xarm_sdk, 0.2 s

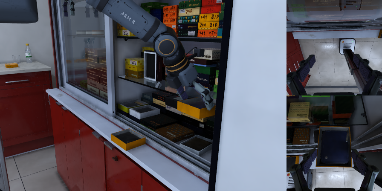R 447 -648 248, 57 -4 -82, -6 -100 0, 98. L 403 336 552, 0 0 -100, 0 -100 0, 106. Camera -97 -1110 459, 57 78 -26, 81 -59 0
right.set_servo_cartesian([446.8, -647.6, 248.0, 179.7, -34.8, -3.4])
right.set_gripper_position(784)
left.set_servo_cartesian([402.5, 335.9, 552.3, -179.9, 0.1, 0.0])
left.set_gripper_position(850)

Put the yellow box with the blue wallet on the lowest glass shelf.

right.set_servo_cartesian([472.9, -627.8, 273.4, 179.9, -35.4, 4.2])
right.set_gripper_position(762)
left.set_servo_cartesian([402.3, 336.3, 552.4, -180.0, 0.0, 0.0])
